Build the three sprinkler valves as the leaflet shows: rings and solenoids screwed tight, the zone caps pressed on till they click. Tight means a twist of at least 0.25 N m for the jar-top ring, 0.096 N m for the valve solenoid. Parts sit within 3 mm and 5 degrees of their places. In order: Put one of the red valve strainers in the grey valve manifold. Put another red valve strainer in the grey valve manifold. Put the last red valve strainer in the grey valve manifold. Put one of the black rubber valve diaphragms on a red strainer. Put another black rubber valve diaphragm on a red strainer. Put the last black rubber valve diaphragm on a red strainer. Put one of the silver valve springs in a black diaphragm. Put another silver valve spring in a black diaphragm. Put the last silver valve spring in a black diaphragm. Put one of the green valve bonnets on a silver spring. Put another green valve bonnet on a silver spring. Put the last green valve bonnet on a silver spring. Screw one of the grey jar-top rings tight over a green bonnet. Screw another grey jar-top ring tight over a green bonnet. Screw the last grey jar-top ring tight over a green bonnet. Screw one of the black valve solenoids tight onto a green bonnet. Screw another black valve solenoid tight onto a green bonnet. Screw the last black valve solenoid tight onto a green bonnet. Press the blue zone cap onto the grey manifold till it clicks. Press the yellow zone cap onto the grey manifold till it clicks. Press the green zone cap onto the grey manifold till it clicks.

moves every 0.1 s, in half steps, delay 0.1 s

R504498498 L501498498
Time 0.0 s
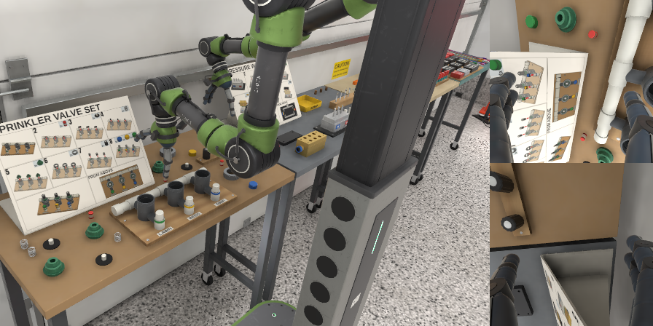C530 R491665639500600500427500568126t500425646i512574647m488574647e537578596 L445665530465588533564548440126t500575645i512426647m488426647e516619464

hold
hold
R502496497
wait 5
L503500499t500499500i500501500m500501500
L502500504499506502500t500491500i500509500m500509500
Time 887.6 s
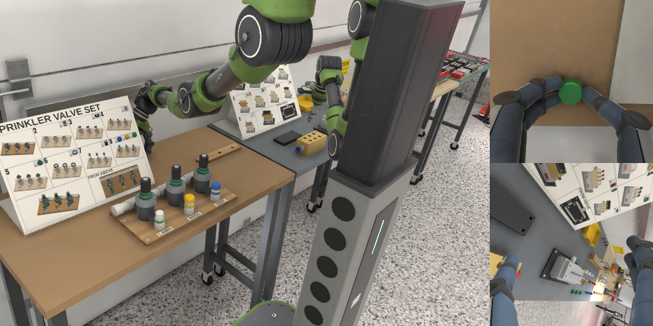C530 R582652646491560579493420560126t500425646i512574647m488574647e594643536 L422695580502600502423503436023t500521645i512481646m488481647e479611522

hold
hold
hold
L503488499
L506478501
L524468507
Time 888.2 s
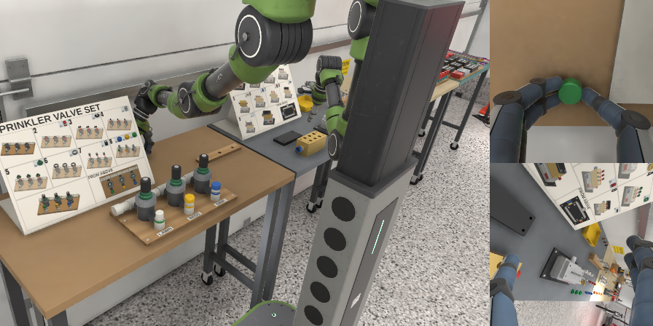C530 R582652646491560579493420560126t500425646i512574647m488574647e594643536 L422695580502600502423503436021t500519645i512481646m488481646e479611521

L541466512
L559470513
L569478508
L575484494500502500500
L576490477501504498500
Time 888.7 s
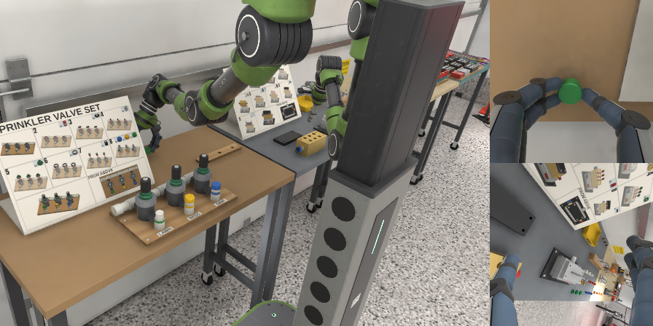C530 R582652646491560579493420560126t500425646i512574647m488574647e594643536 L430689583502600502423503436021t500519645i512481646m488481646e485617519

L571494469503506499500
L565496468503506499500
L555496472
L546496476500504500500
L537496480
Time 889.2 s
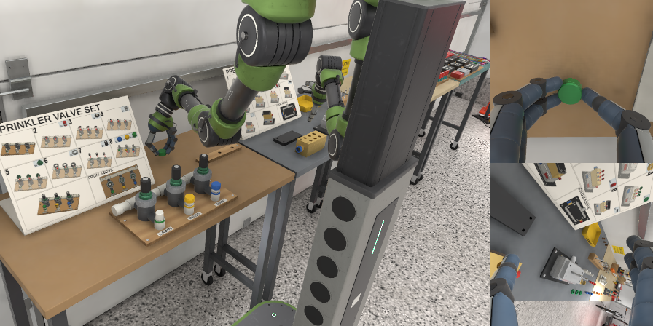C530 R582652646491560579493420560126t500425646i512574647m488574647e594643536 L445687578502600504421504439021t500519645i512481646m488481646e496628508

L529496482
L519498488500502500500
L509498492
hold
hold
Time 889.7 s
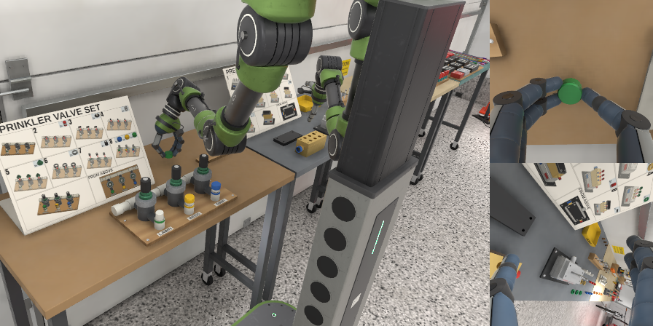C530 R582653646491560579493420560126t500425646i512574647m488574647e594643536 L450687575502600504420504440021t500519645i512481646m488481646e499631505

hold
R501496498 L501496498
R501486498e499488502 L501486498e499486502
R501470498e499472502 L501470498e499470502
R502452497e499456502 L499454497e499454502
R500438496e499448506 L499438497e499446502
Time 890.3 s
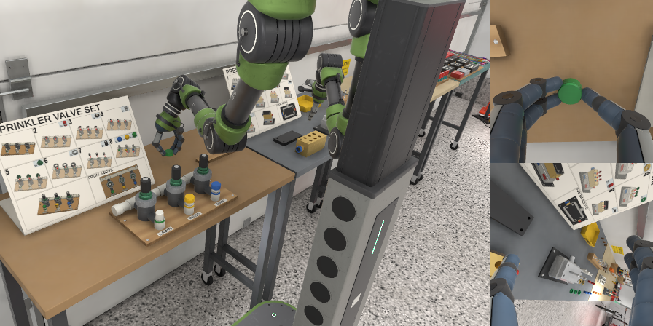C530 R582650647491560579493420560126t500425646i512574647m488574647e594642536 L450684576502600503420504440021t500519645i512481646m488481646e499629505

R500432496e500446507 L499432497e499444502
R499436497e499446506 L501436498e499444502
R501442498e500446504 L501442498e499444502
R501446498e499446502 L501444498e499444502
R501446498e499446502 L499446497e499444502
